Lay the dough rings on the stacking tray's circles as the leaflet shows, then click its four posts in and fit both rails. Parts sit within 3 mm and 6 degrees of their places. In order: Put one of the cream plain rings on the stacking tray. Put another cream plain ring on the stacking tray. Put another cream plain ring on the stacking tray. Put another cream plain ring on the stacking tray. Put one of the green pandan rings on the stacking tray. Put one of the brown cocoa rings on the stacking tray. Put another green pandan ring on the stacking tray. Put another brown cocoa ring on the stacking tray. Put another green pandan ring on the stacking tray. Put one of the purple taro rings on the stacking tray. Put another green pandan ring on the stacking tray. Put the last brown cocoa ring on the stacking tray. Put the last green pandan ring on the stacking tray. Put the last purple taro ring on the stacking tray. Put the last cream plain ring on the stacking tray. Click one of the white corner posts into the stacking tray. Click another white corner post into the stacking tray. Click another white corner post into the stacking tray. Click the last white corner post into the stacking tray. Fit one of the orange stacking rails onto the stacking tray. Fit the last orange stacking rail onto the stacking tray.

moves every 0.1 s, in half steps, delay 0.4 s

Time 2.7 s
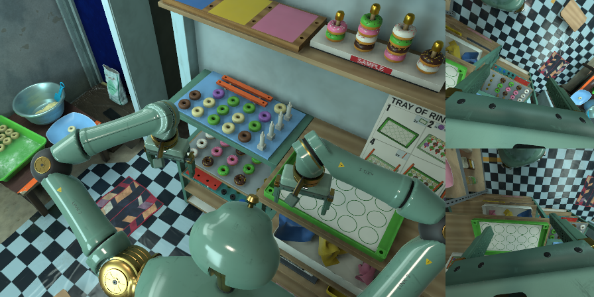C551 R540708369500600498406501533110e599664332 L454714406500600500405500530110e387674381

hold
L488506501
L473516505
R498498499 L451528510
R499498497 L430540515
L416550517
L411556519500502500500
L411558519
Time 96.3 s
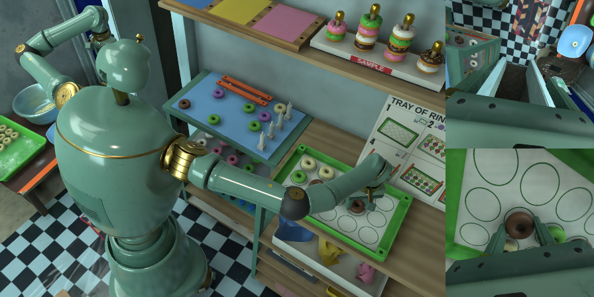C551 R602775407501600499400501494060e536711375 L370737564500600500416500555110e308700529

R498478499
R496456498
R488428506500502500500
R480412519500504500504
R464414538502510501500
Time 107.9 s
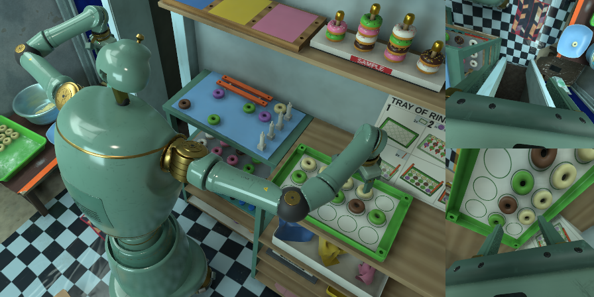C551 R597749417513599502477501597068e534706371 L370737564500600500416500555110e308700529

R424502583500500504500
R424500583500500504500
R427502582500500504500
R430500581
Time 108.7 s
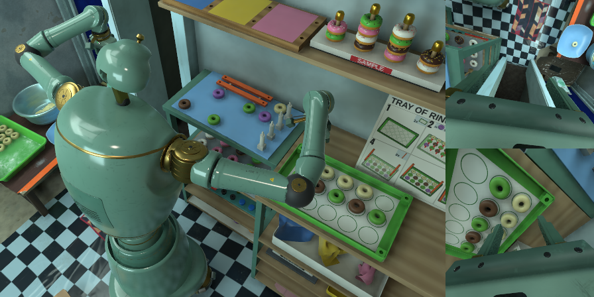C551 R563749455509600501478501598068e541710389 L370737564500600500416500555110e308700529

R430498580
R430498580500500504500
R428498581
R427498582501502503500e486498593
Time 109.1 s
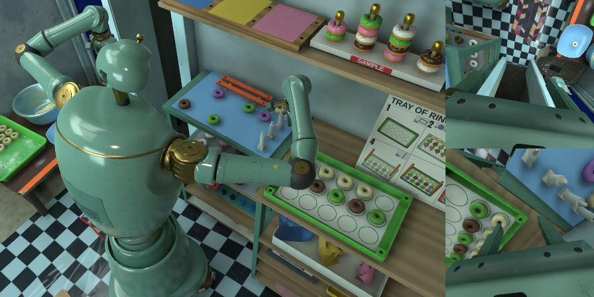C551 R548749473507600501478501598068e544710405 L370737564500600500416500555110e308700529

R430498581e480500592
R430498581501500503500e474498592
R430498580501500503500
R430502581501500503500
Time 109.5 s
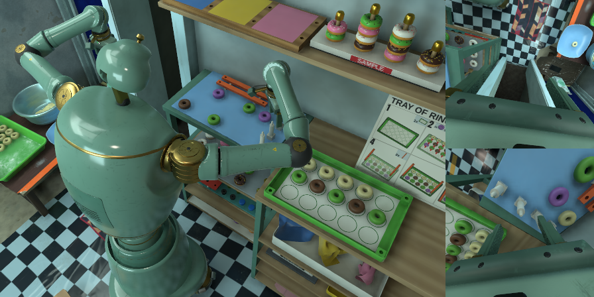C551 R532748491505600500478501598068e542709425 L370737564500600500416500555110e308700529

R432506581501500503500
R434510581501500503500e447508581
R434516581e441516580
R433522579501500503500
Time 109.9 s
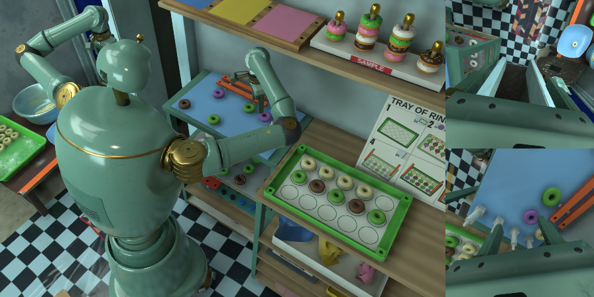C551 R517748509503600499479501598068e535708445 L370737564500600500416500555110e308700529

R433528579
R434530577504500502500
R434534572504500502500
R438534568
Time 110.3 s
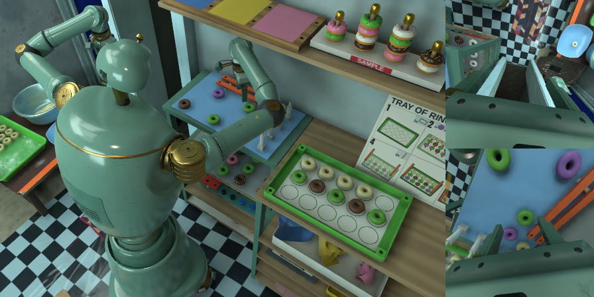C551 R502751527501600499480502598068e522709463 L370737564500600500416500555110e308700529

R451530556502500501500
R466524539
R484514519
R499504506502500501500
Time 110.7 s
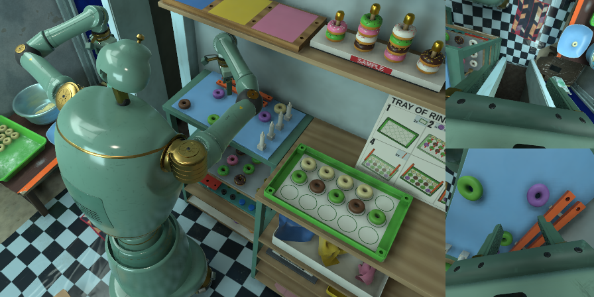C551 R488758543500600498480502598068e504712477 L370737564500600500416500555110e308700529

hold
hold
hold
hold
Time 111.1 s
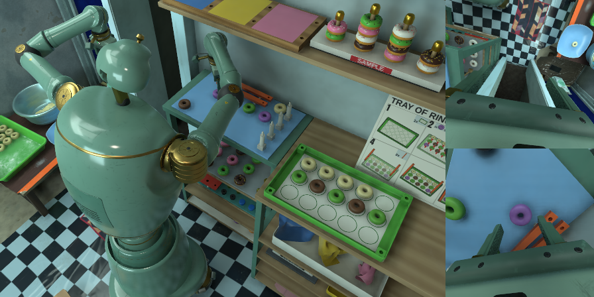C551 R481763550499600498480501598068e495713481 L370737564500600500416500555110e308700529

hold
R501498498
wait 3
R499514497
R499530497
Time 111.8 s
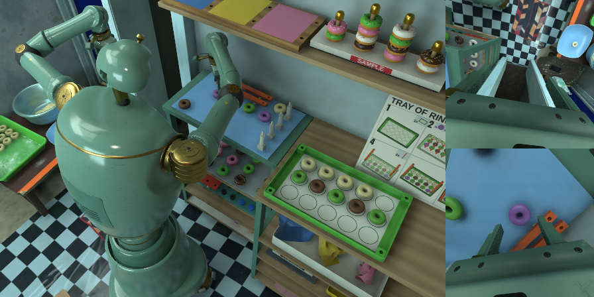C551 R482762551499600499480501598068e496713481 L370737564500600500416500555110e308700529

R496544498
R496550500
R496542498
R498526499
hold
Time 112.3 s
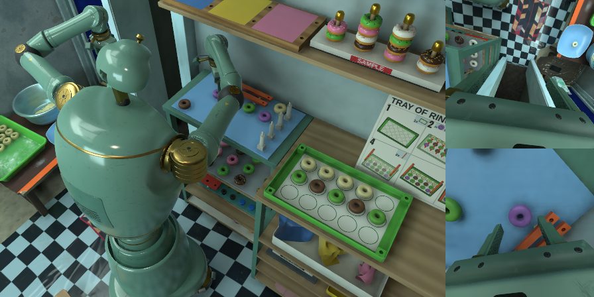C551 R482766550499600499480501598068e496715480 L370737564500600500416500555110e308700529

hold
R501498498
R501500498502500501480
hold
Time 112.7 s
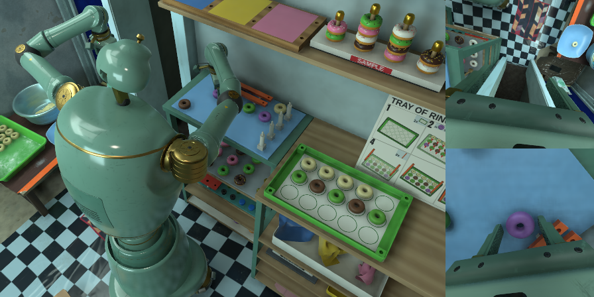C551 R481775550499600499480501598068e495719480 L370737564500600500416500555110e308700529

hold
hold
R500490500500500500494
R500476500
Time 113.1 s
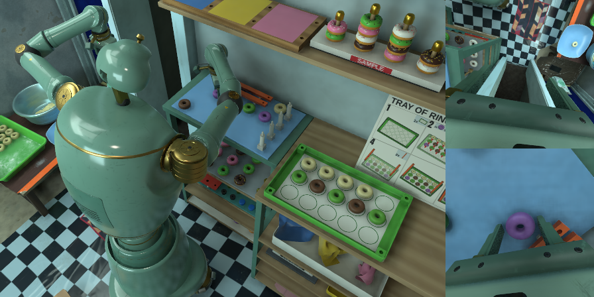C551 R481775550498600499480500598054e495720480 L370737564500600500416500555110e308700529

R500456496
R505436489
R509436482
R511454477498500499500
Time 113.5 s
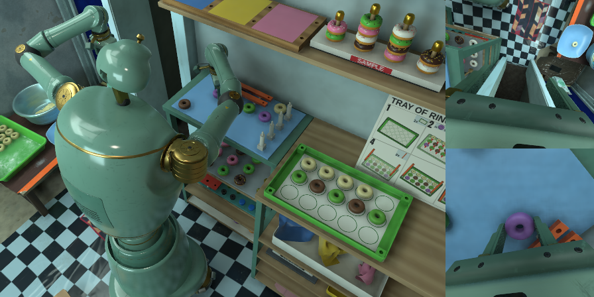C551 R481774550498600499480500598053e495720480 L370737564500600500416500555110e308700529

R510476480
hold
R500498496
hold
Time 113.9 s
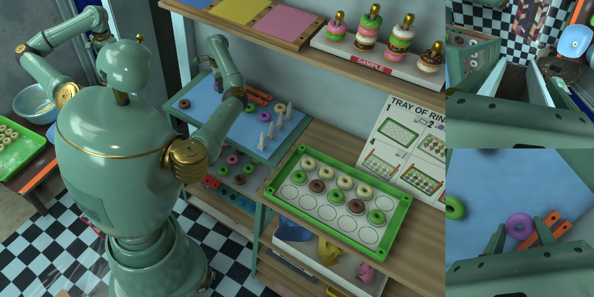C551 R483761547499600500480500598053e501713478 L370737564500600500416500555110e308700529

hold
R508490484
R517480464
R532466438
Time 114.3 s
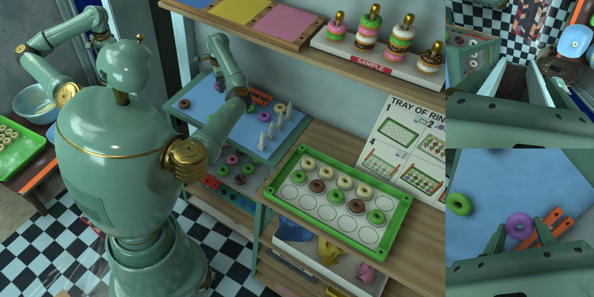C551 R483760546499600499480501598053e502713477 L370737564500600500416500555110e308700529

R545458417
R553458408e581484428
R559464411497498501500
R562470412
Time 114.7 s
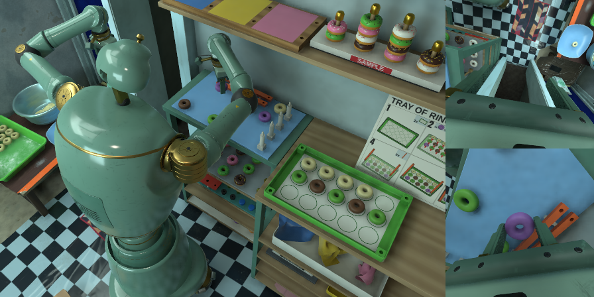C551 R486757541499600500480500598053e507712475 L370737564501600500416501555110e308700529

R566476414
R572484415
R576492417e546504414
R576500417e540512413
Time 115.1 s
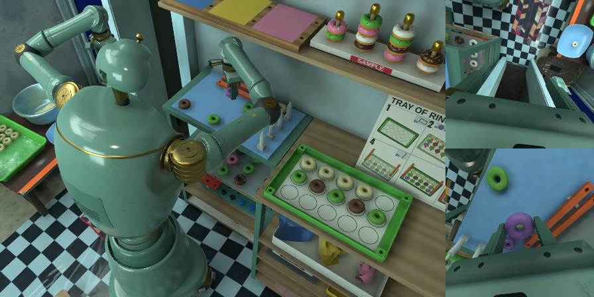C551 R497749522499600500479499598053e525709460 L370737564500600500416500555110e308700529

R572504415497498501500e535510406
R566502410e528506400
R558498404e522502395
R549500399e515502396
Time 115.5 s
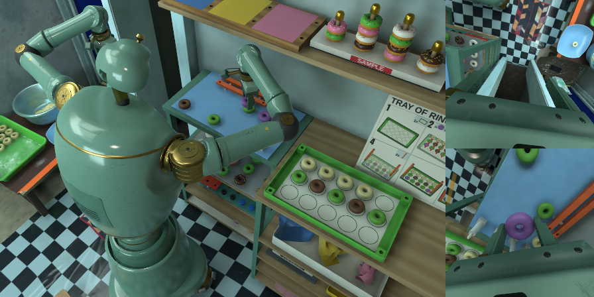C551 R513746504499600500479500598053e537707441 L370737564501600500416501555110e308700529

R544498399
R538498398
R534498397
R532496393498498499500
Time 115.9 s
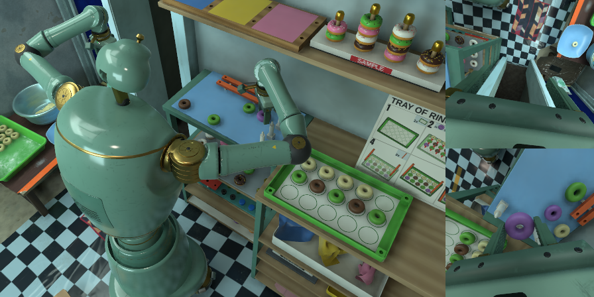C551 R527747484499600500478500598053e543709420 L370737564501600500416501555110e308700529

R531496390
R528502391
R526510391
R528518391
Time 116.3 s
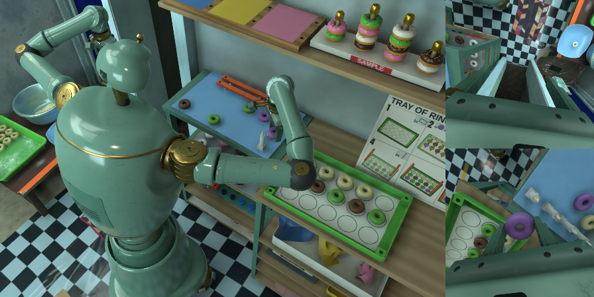C551 R536746460499600500477500597053e542708390 L370737564501600500416501555110e308700529

R526530399
R521552419
R516574443500498500500
R509588471
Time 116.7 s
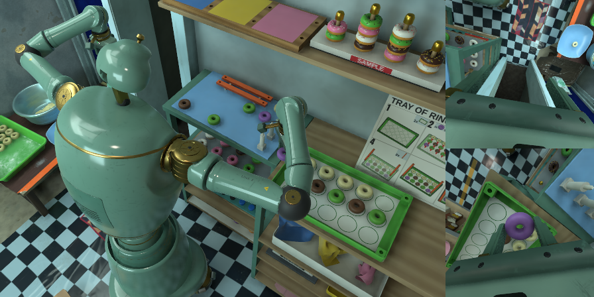C551 R542749436499600499477500597053e532705367 L370737564501600500416501555110e308700529

R504590491
R500570500
R499542502
R500518500
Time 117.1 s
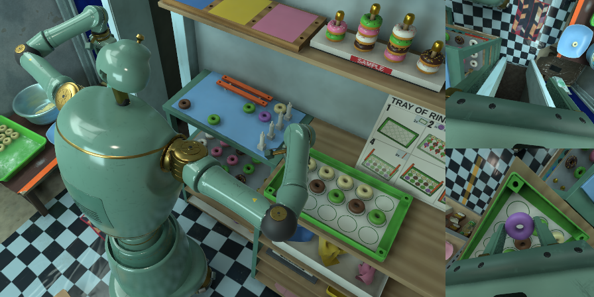C551 R545764424498600499476501597053e524702356 L370737564501600500416501555110e308700529

R498506499
hold
R500498500
R500498500
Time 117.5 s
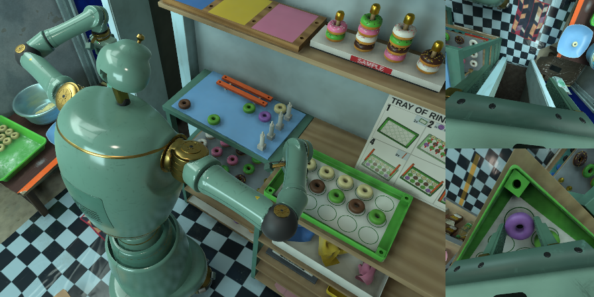C551 R546775424499600499476501597053e524703357 L370737564500600500416500555110e308700529

R500502500
R498504499500500500514
R498502499500500500511
hold
hold
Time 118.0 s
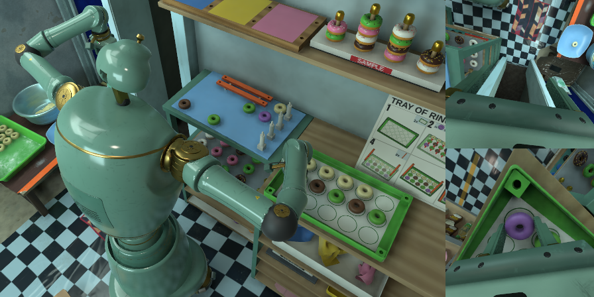C551 R545775424499600499476501597053e524703357 L370737564500600500416500555110e308700529

R500496500
R498482499e497506496
R497464501
R489454510
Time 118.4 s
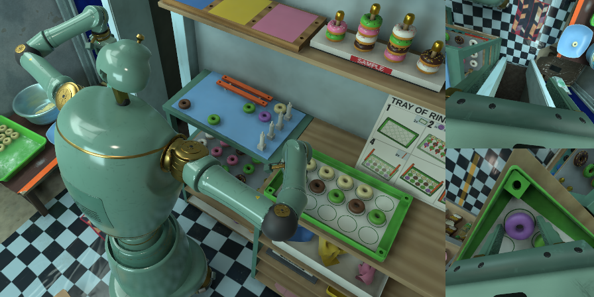C551 R545775424499600499476501597064e525703357 L370737564500600500416500555110e308700529

R476456526500500500504
R459464553500498500500
R445476573499496502500
R436488582499496502500
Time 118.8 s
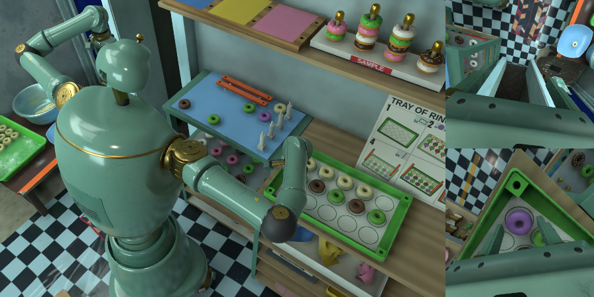C551 R544769424499600499476500597064e524703356 L370737563500600500416500555110e308700529

R435494584500496500500
R436498582500496500500
R437500580500496500500
R437500580502496501500
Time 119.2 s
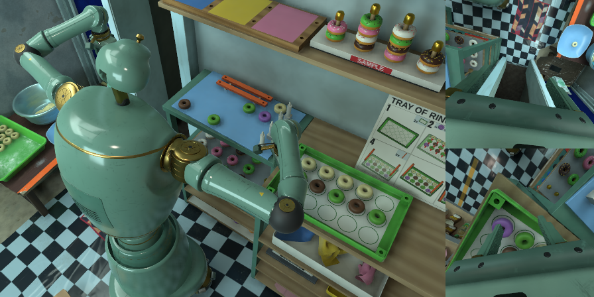C551 R533763439499600499474501597068e532706367 L370737564500600500416500555110e308700529

R436502582502496501500e526512606
R436500582
R437498580500496500500
R435498580
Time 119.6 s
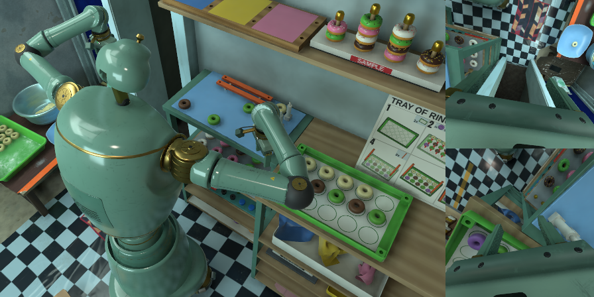C551 R521763454499600498472501596068e540710383 L370737564500600500416500555110e308700529

R435498580502496501500
R436498582502496501500
R438498581502496501500
R439496580502496501500e468504598
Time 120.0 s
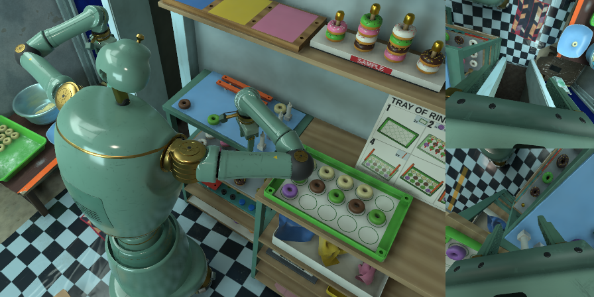C551 R506763474500600498469502595068e543712414 L370737564500600500416500555110e308700529

R439496580502496501500
R437498580502496501500
R438500579502496501500
R450500562
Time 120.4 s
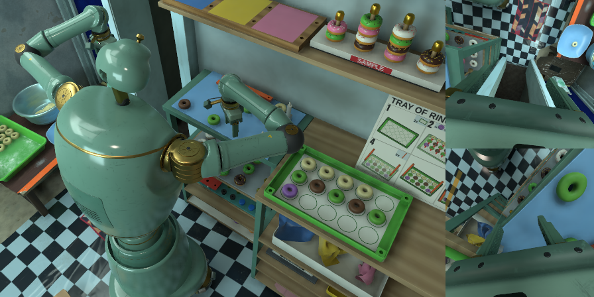C551 R492763492500600498466502594068e538712438 L370737564500600500416500555110e308700529

R467498542e470508539
R486498520e485510517
R497500505e496504505
hold
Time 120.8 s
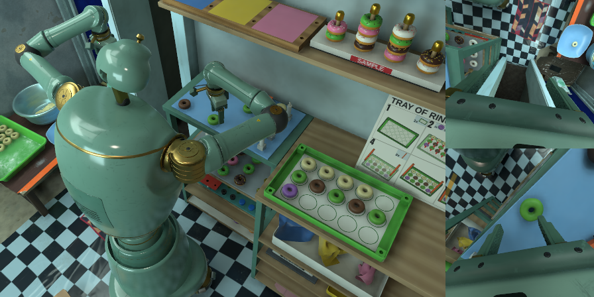C551 R479763508499600498464502593068e528711456 L370737564500600500416500555110e308700529

hold
R500514500502498501500
R501530498
R501544498
R501550498
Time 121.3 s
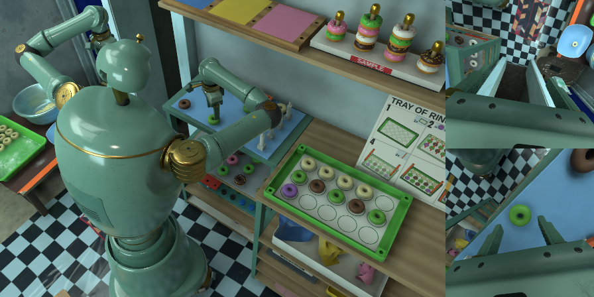C551 R477763511499600498464501593068e526712458 L370737564500600500416500555110e308700529

R498538499
R500522500
R498510499
hold
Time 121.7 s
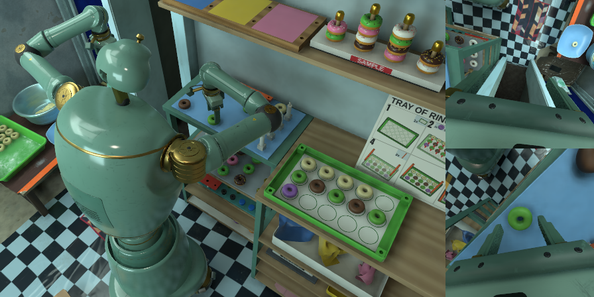C551 R477769511499600499463501593068e526717458 L370737564500600500416500555110e308700529

hold
R501498498500500500480
hold
hold
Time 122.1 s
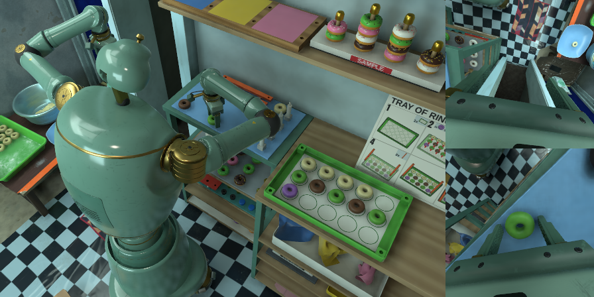C551 R477775511499600499463501593068e525721457 L370737564500600500416500555110e308700529

R500500500
R500498500
R500484500500500500494
R500466500
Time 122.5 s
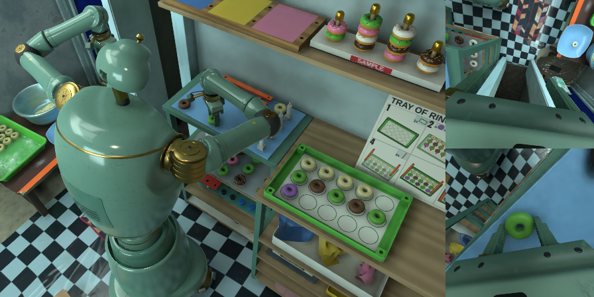C551 R477775511499600499463501593053e525721457 L370737564500600500416500555110e308700529

R503444493e507466499
R509432486
R513444482
R513466482
R511484487
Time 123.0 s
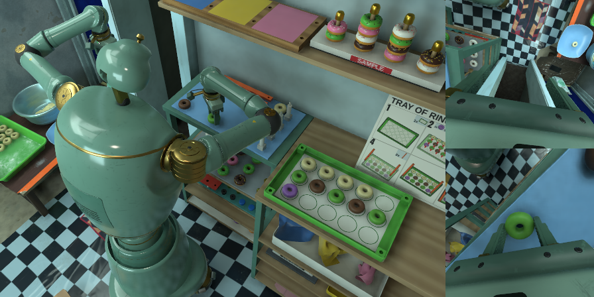C551 R477770511499600499463500593053e526716457 L370737564500600500416500555110e308700529

hold
hold
hold
hold
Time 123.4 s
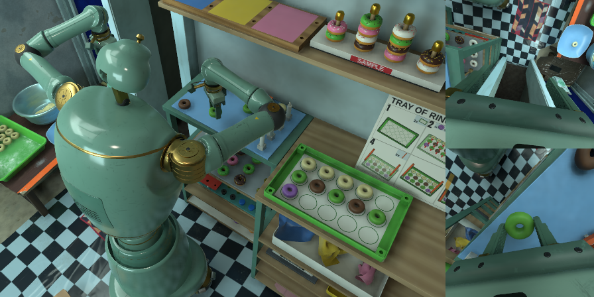C551 R480760508499600499463500593053e528710455 L370737564500600500416500555110e308700529

R511490487
R526480470
R544468450500502500500
R560458436500504500500e540478426
R570458429500504500500
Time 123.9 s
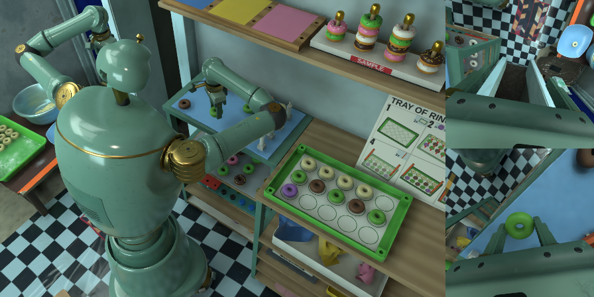C551 R480760507499600499463501593053e529710454 L370737564500600500416500555110e308700529

R575462432498504499500
R581468433
R588474434498504499500
R590482437e517504406
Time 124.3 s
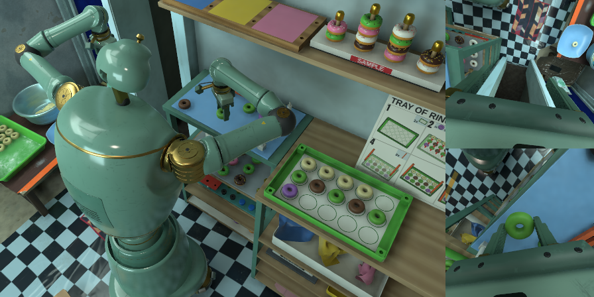C551 R491752496499600500464499593053e538705438 L370737564501600500416501555110e308700529

R592488442498504499500
R590496439
R587498431498504499500
R578500422498504499500
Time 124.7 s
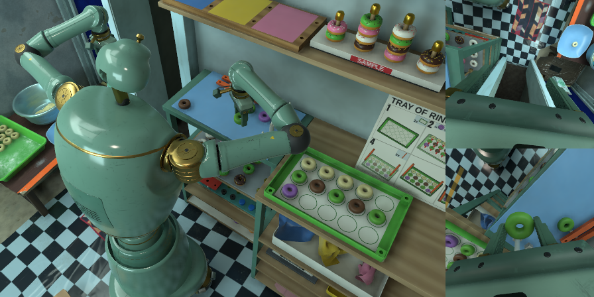C551 R509746482499600500467499594053e543703417 L370737564501600500416501555110e308700529

R573500418498504499500
R569502413498504499500
R564502409
R557502405498504499500
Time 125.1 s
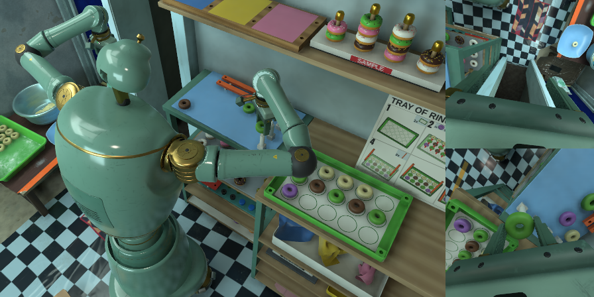C551 R528745468499600500470500595053e543705397 L370737564501600500416501555110e308700529

R552502401
R549506399500504500500
R549512399500504500500
R550520402498504499500
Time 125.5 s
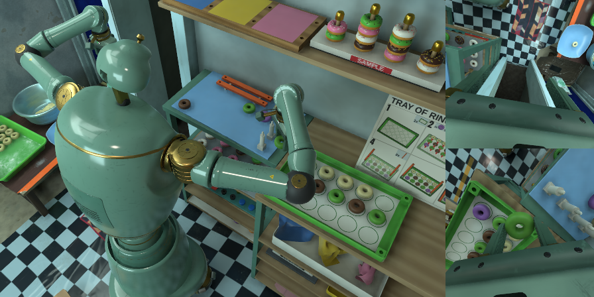C551 R542746449499600499472500596053e537705377 L370737564501600500416501555110e308700529

R548530410
R537552427498502499500
R525572448
R513588473501502498500e485514484
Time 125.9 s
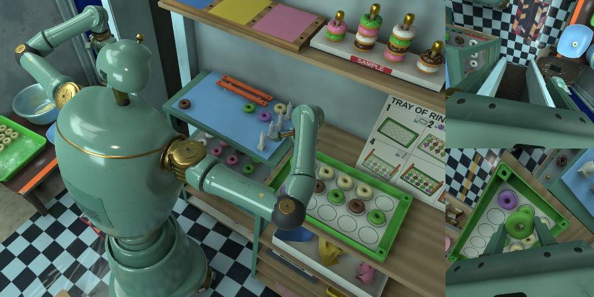C551 R553748427499600500474500597053e527705360 L370737564501600500416501555110e308700529

R503590495e497516496
R500572504
R498542504
R496518503
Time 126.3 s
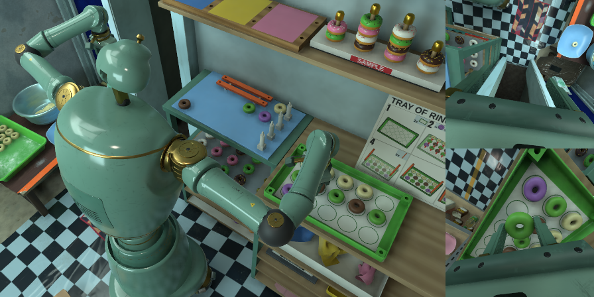C551 R560761413498600499476501597053e521707354 L370737564501600500416501555110e308700529

R497506501500500500500
R500500500
hold
hold
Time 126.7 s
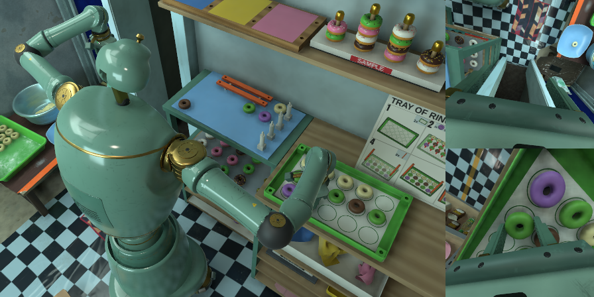C551 R561774413499600499476501597053e522708354 L370737564500600500416500555110e308700529

R498504499
R498508499500500500514
R498506499500500500511
hold
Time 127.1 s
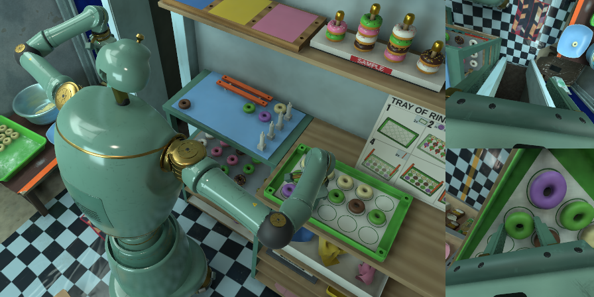C551 R561774413499600499476501597053e522708354 L370737564500600500416500555110e308700529

hold
R500496500
R501480498
R498462499
